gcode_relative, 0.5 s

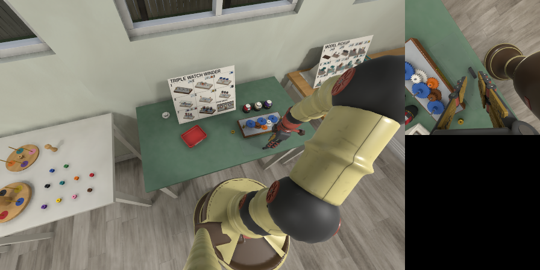R 378 -250 89, 0 0 -100, -94 35 0, 30. Base. Camera 40 182 887, 47 -4 -88, -9 -100 0

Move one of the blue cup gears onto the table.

G91 G1 X15.0 Y6.1 Z14.9 A-0.1 B0.0 C-20.5 S29.7
